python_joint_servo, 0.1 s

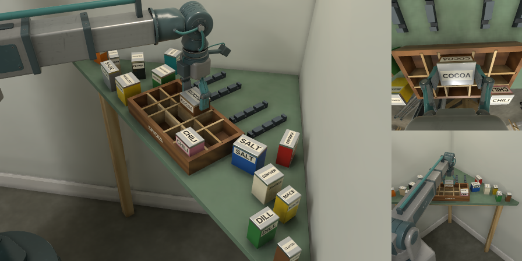R joints -26 90 99 119 0 -90 -18, 661 295 78, 0 0 -100, 69 -72 0, 69. Torso joints 630. Camera 782 -543 711, -11 74 -66, 99 14 0
arm.servo_j([-0.451, 1.579, 0.099, 0.119, -0.002, -1.579, -0.317])
arm.gripper.move(0.069)
torso.move(0.630)

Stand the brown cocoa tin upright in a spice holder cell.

arm.servo_j([-0.451, 1.569, 0.100, 0.119, -0.002, -1.568, -0.316])
arm.gripper.move(0.060)
